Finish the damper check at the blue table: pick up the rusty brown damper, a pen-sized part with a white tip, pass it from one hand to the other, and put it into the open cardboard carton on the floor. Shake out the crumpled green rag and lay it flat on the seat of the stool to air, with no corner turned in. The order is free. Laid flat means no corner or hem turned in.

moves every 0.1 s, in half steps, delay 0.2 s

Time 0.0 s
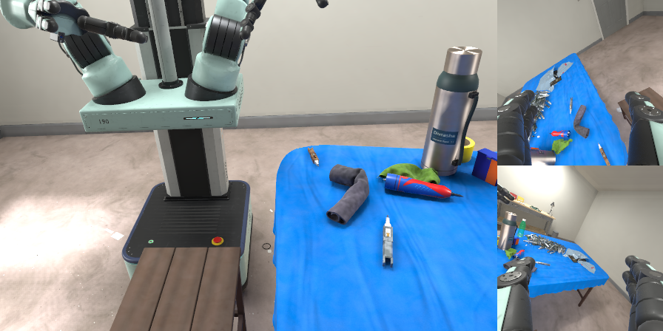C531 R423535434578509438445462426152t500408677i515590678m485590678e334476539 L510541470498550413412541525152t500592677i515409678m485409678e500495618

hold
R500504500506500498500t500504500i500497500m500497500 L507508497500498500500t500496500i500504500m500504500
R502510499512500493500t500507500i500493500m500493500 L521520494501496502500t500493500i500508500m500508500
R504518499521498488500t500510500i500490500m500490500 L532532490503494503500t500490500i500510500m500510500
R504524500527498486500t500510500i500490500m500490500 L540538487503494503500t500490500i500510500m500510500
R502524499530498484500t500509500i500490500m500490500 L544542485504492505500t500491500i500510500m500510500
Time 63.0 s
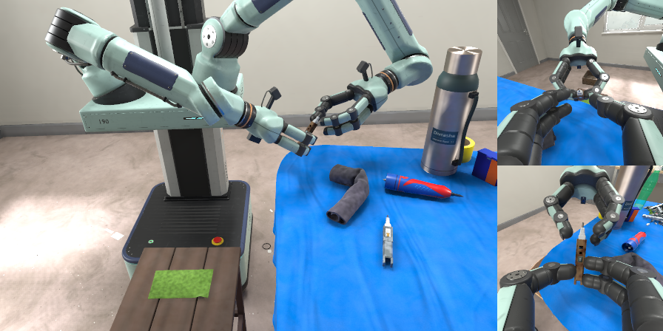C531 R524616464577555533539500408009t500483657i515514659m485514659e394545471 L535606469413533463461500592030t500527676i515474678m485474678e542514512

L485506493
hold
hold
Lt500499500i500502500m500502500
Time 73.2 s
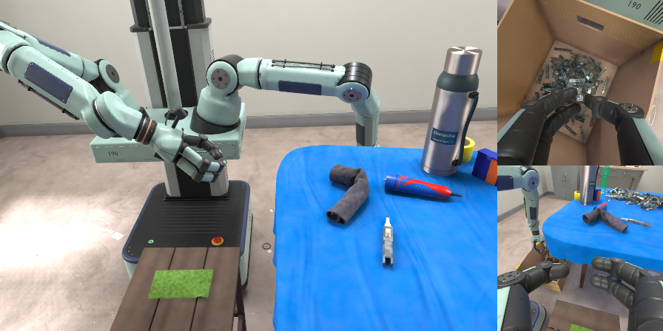C531 R471620447583555510512500401032t500472658i515527660m485526660e342547479 L573747553470595488461500592006t500517676i515486678m485490678e568603528

L519580499506500483500
L523592498509500479500t500489496i500514494m500506498
L525598497510500477500t500488494i500515493m500507497e489574498
L526600496510500477500t500487494e485578501
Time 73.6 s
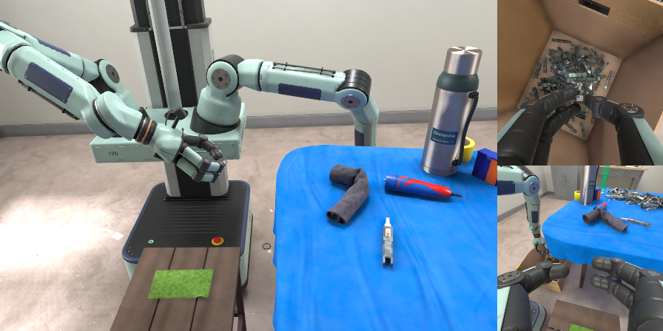C531 R471620447583555510512500401032t500472658i515527660m485526660e342547479 L576757553477597490461500592006t500517676i515486678m485490678e568610528

L525596497509500477500e484576508
L523590498507500478500e481574512
L517574500506500483500e483564511
L513558499505500490500e482552509
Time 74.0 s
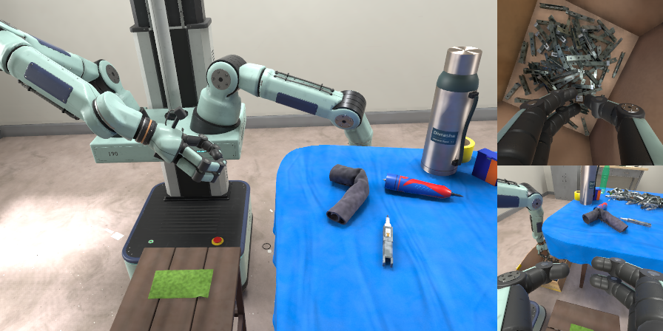C531 R471620447583555510512500401032t500472658i515527660m485526660e342547479 L581778553491600497461500592005t500516676i515486678m485491678e564627528

L508548499e481548507
L506544500500500496500
L504542499
L504536499
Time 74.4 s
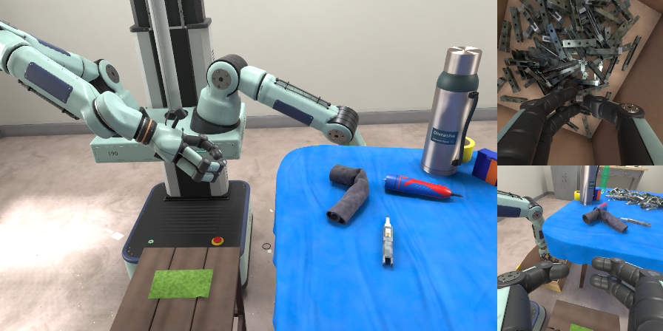C531 R471620447583555510512500401032t500472658i515527660m485526660e342546479 L584792553499600500461500592005t500516676i515486678m485491678e560640530

L502522499t500490496i500514494m500506498
Lt500491497i500513494m500505498
Lt500492497m500504498
Li500512495
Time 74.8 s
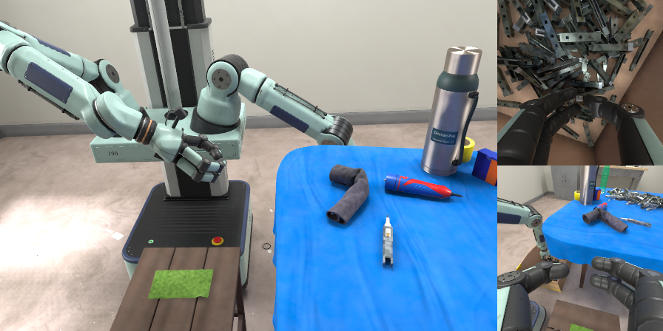C531 R471620447583555510512500401032t500472658i515527660m485526660e342547479 L585799553500600500461500592005t500517676i515486678m485491678e556648531

Lt500493498i500509497m500503499
Lt500498499i500503499m500501500
Lt500500499i500499500m500499500
Lt500501500
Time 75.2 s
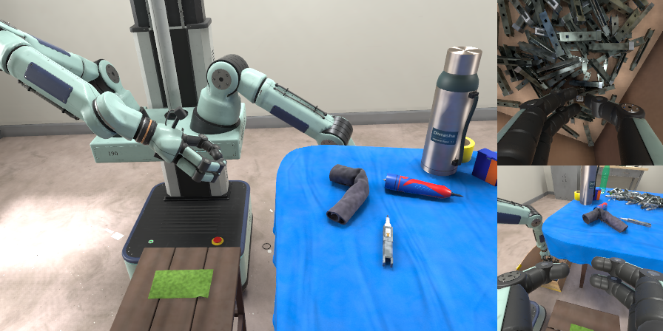C531 R471620447583555510512500401032t500472658i515527660m485526660e342547479 L585799553500600500461500592006t500517676i515487678m485490678e557648531

Lm500499500
Lt500501500i500499499m500498500
L500500500t500503500i500497500m500496500
Lt500508500i500492500m500491500
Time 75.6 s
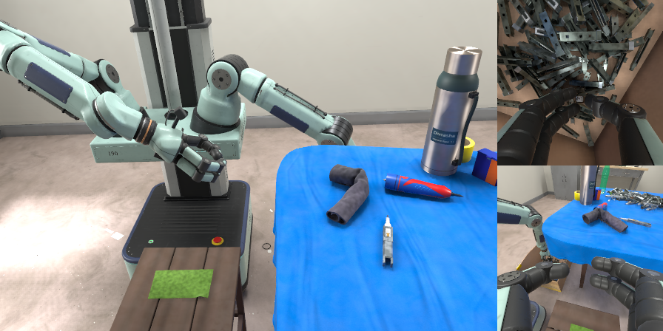C531 R471620447583555510512500401032t500472658i515527660m485526660e342547479 L585799553500600500461500592009t500519676i515485678m485490678e557648531

Lt500510500i500490500m500486500
Lt500511500i500489500m500485500
Lt500507500i500492500m500489500
Lt500503500
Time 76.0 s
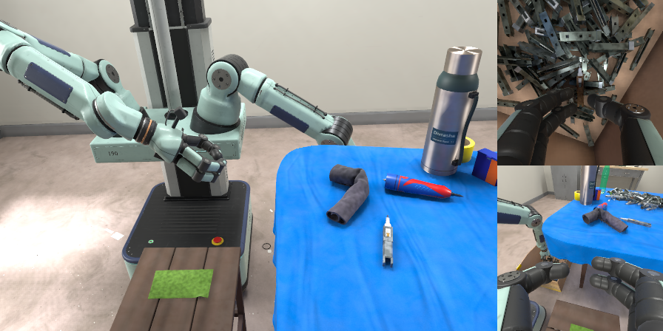C531 R471620447583555510512500401032t500472658i515527660m485526660e342547479 L585799553500600500461500592023t500526676i515478678m485482678e557648531

Lt500499500
Lt500499500
hold
hold
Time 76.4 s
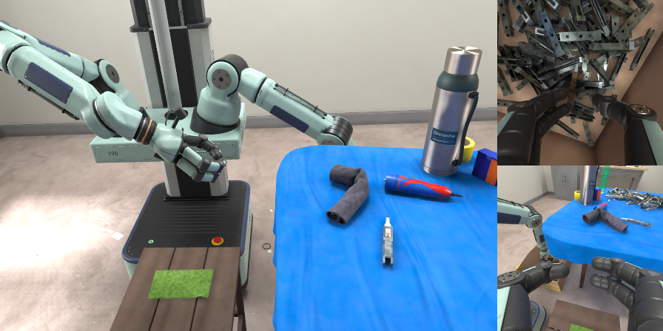C531 R471620447583555510512500401032t500472658i515527660m485526660e342547479 L585799553500600500461500592038t500531676i515471678m485471678e557648531

L500496500
L500478500
L503456501
L501446502
L498444501
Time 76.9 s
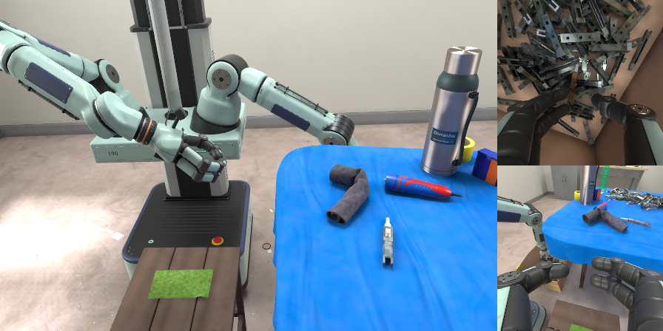C531 R472620447583555510512500401032t500472658i515527660m485526660e342547479 L585796553500600500461500592038t500531676i515470678m485471678e558646531

L496438500500500504500
L496428500497500508500e517434483
L494414500495500510500
L493404503496500512500
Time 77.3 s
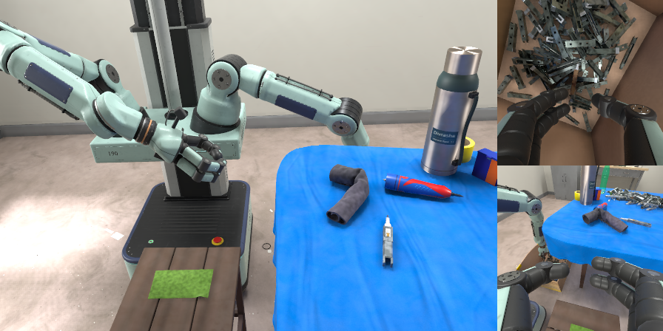C531 R471620447583555510512500401032t500472658i515527660m485526660e342547479 L585783553499600499461500592038t500531676i515470678m485471678e564632531

L492398501495500515500
L490398502495500515500
L490398502495500515500
Re500502500 L492398501494500513500e498420484
